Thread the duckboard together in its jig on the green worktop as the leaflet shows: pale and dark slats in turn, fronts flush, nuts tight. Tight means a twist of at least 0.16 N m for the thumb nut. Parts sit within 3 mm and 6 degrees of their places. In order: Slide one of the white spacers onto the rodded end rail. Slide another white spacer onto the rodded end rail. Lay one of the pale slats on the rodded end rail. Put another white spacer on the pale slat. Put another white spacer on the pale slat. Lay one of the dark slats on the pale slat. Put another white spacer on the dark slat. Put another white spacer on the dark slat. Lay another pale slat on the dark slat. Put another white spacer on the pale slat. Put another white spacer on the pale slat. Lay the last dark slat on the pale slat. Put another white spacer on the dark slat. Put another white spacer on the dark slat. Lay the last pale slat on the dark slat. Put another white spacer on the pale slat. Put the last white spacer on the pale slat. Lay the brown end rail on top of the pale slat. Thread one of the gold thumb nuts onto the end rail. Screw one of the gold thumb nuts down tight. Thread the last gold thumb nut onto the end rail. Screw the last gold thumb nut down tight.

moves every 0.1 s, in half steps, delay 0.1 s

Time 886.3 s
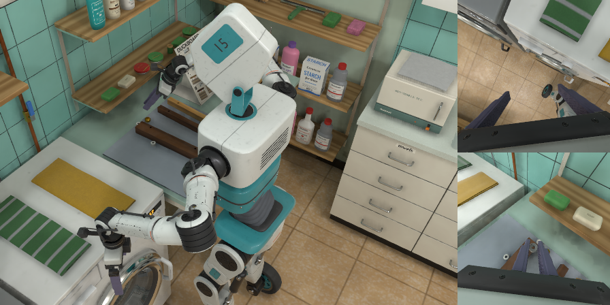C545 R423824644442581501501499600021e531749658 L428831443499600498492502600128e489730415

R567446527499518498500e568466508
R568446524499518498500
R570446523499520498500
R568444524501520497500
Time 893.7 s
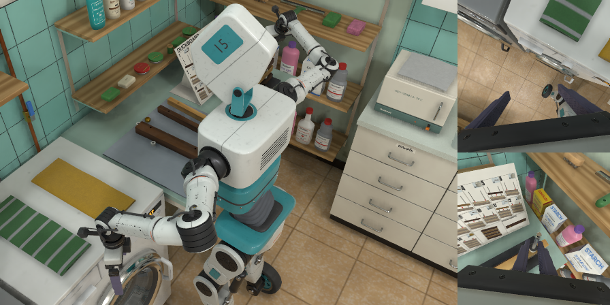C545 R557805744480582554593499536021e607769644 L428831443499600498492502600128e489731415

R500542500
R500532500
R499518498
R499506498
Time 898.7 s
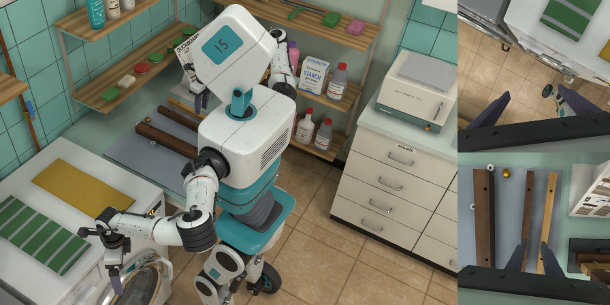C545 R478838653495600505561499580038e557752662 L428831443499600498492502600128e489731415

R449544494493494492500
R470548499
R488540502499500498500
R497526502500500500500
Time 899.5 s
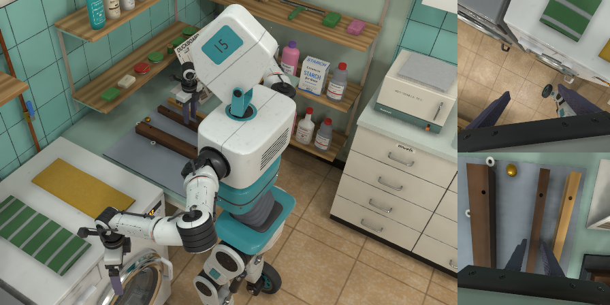C545 R468851653501600500558499582038e539757661 L428831443499600498492502600128e489731415

R503522501499498503500
R503528501e500506500
R500530500501500502500
R499526498
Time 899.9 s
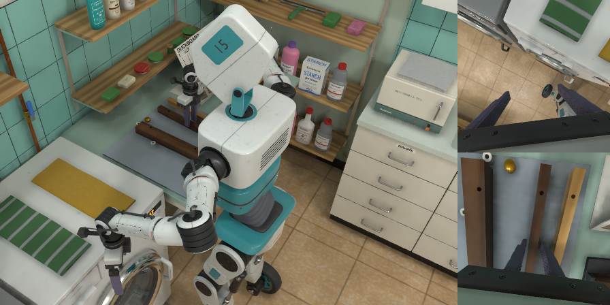C545 R468855653500600500557500582038e539759661 L428831443499600498492502600128e489731415

R502522499
R501514502
R498510501
hold
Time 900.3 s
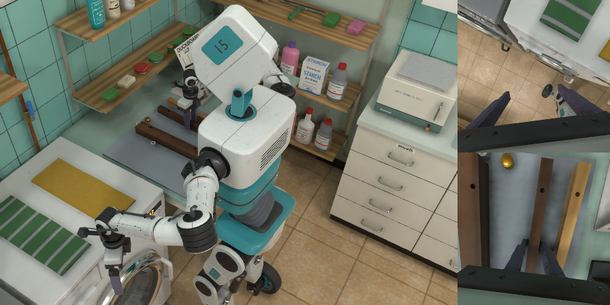C545 R468860653500600501557500582038e538761660 L428831443499600498492502600128e490731415

hold
R500498500500500500462
hold
R500500500
hold
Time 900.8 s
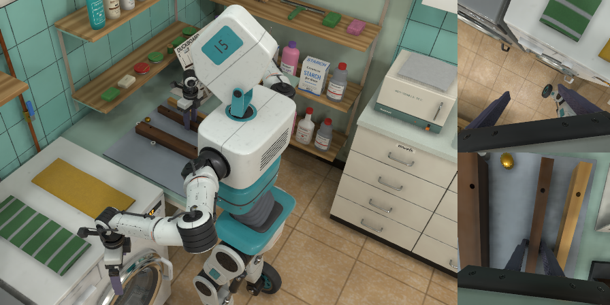C545 R468860653500600501557500582038e537761660 L428831443499600498492502600128e490731415

hold
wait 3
R500480500
R503456501
R501432502499502498500
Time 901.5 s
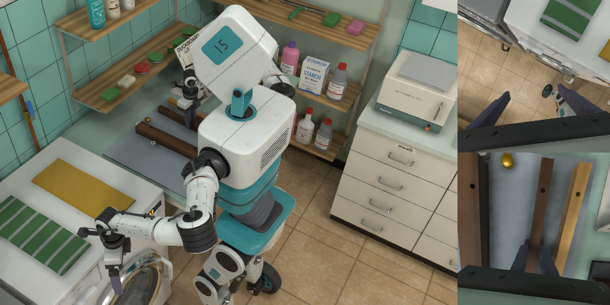C545 R468860653500600501557499582025e538760661 L428831443499600498492502600128e490731415

R504416503499504498500
R509410504499508498500
R515410506500512500500
R520412507502516499500e532460500
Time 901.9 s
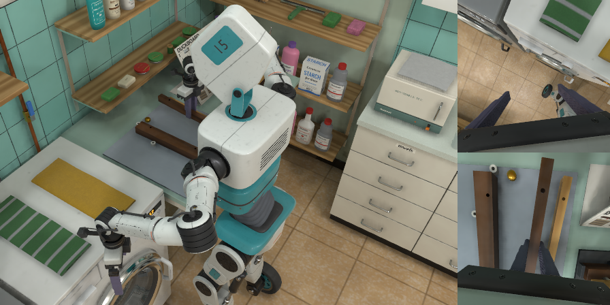C545 R469844653500600501559499581025e543754661 L427831443499600498492502600128e490731415

R524412507500518500500
R524414510499520498500
R522414511499518498500
R520412507500518500500
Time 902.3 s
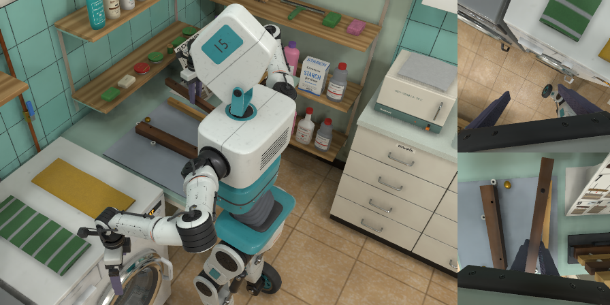C545 R474822655500600500570499571025e550746661 L428831443499600498492502600128e489731415

R522414506500518500500
R520414507501518497500e518468492
R519414510499520498500
R518414508500520500500
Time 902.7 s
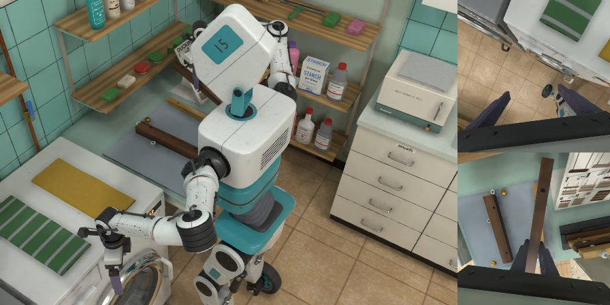C545 R479803657501600500580499560025e556740660 L428831443499600498492502600128e489731415

R521414504500518500500
R519412505502518499500
R521416509502518499500e507466487
R527432519500520500500
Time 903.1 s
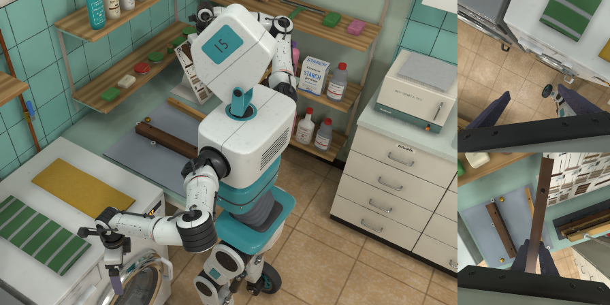C545 R483786659500600500587500550025e558734658 L428831443499600498492502600128e489731415

R537450530500522500500
R547472543499526498500
R554488552500528500500
R556498556502528499500
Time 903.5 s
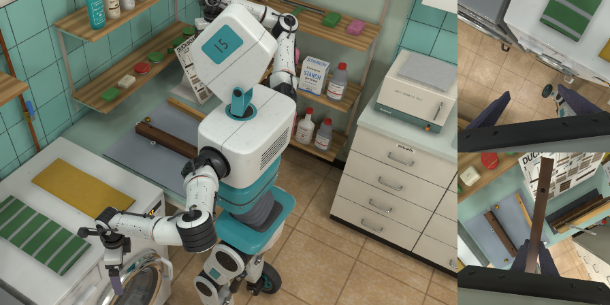C545 R490773664500600500594500535025e563732657 L428831443499600498492502600128e489731415

R556500556502528499500
R557498558502530499500
R558498559502530499500
R558498559500528500500
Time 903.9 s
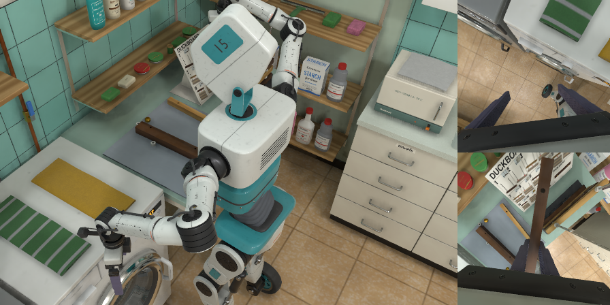C545 R502772677500600500599500513025e571736657 L428831443499600498492502600128e489731415

R560500558500528500500e528508496
R559500557502530499500
R557498558502530499500
R558500555501528497500e516500496
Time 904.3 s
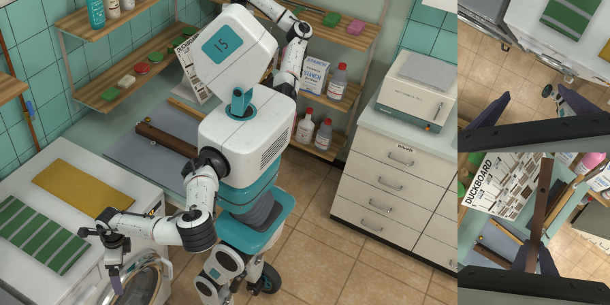C545 R517772692500600500599500488025e578739657 L428831443499600498492502600128e489731415

R560500554501528497500
R558498555502528499500e510496494
R554500557502528499500
R551500554502528499500
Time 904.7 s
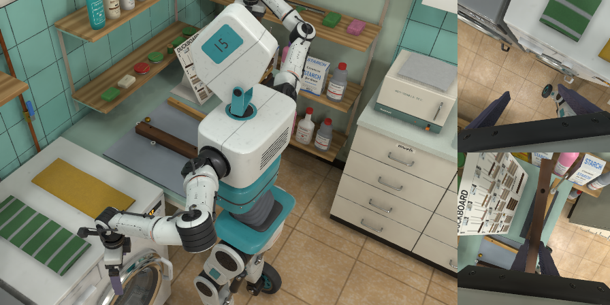C545 R529772702501600499595499469025e580739656 L428831443499600498492502600128e489731415

R548504549502526499500
R534512536502518499500
R519518522502510499500
R508518510
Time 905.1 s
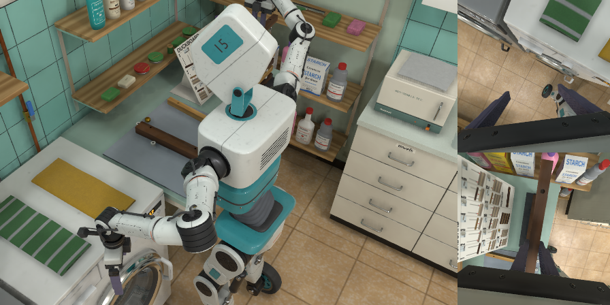C545 R541774714501600499586499449025e580739656 L428831443499600498492502600128e489731415

R502514503
hold
R499502498
hold
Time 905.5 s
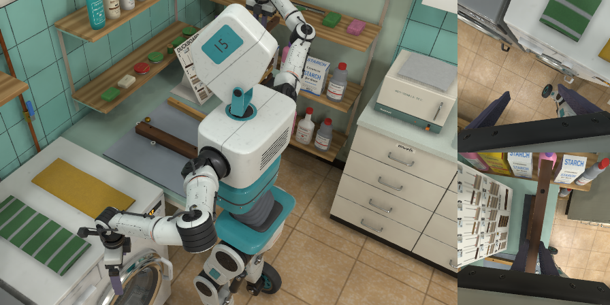C545 R542777716501600500585499448025e580740656 L428831443499600498492502600128e489731415

hold
hold
R500498500
R500498504
R500500504
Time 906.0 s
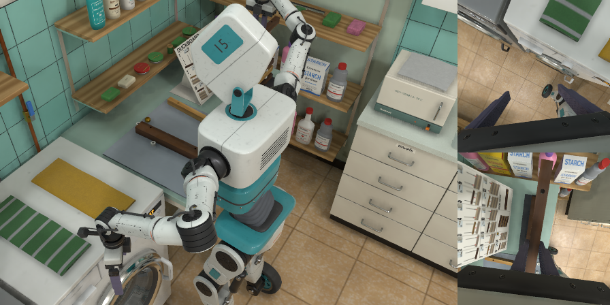C545 R542777716501600500585499448025e581741656 L428831443499600498492502600128e489731415

R501502502
R503504501
R501506502
R501508502
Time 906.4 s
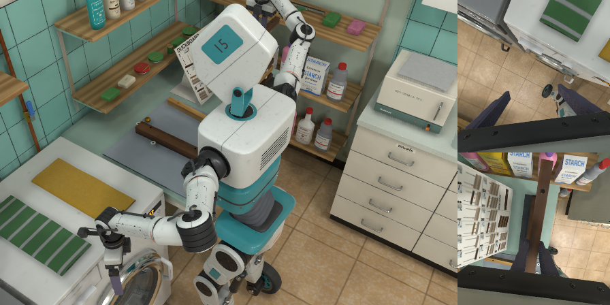C545 R543778716501600500586499448025e580741656 L428831443499600498492502600128e489731415

R501510502
R501510502
R501510502
R501510502
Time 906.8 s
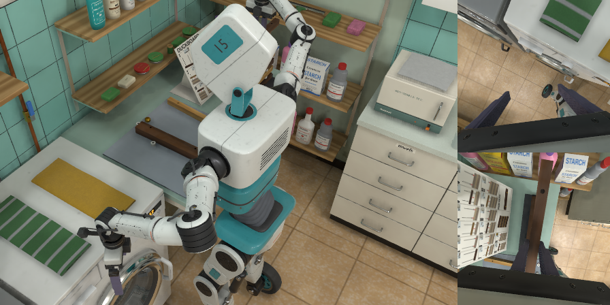C545 R542780716501600500585499448025e581742656 L427831443499600498492502600128e489731415

R501512502
R501514502
R501510502
R501506502
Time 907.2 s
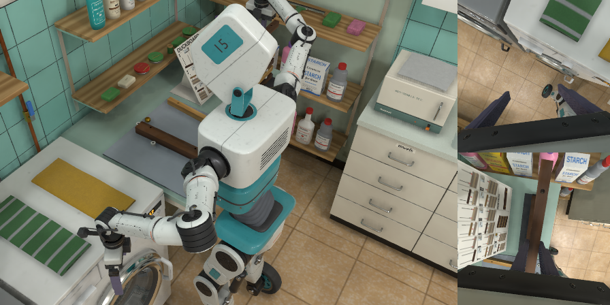C545 R542782716501600500585499448025e582743656 L427831443499600498492502600128e489731415

hold
hold
hold
R501506502
R503516501
